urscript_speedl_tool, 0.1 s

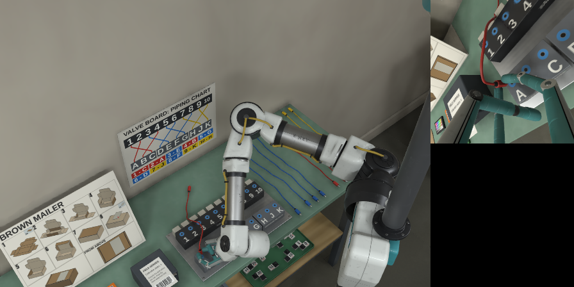R -72 1478 848, -55 76 35, 58 65 -49, 37, tips 0 53 154, 9 -1 199, -12 0 200. Base. Camera 1565, -1 74 67, 100 2 0

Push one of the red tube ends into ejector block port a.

speedl(in_tool([0.004, 0.018, 0.013, 0.19, -0.09, 0.06]), a=5)
rq_move(222)
set_thumb([0.000, 0.000, 0.000])
set_index([0.000, 0.000, 0.000])
set_middle([0.000, 0.000, 0.000])
set_base([0.000, 0.000, 0.00])
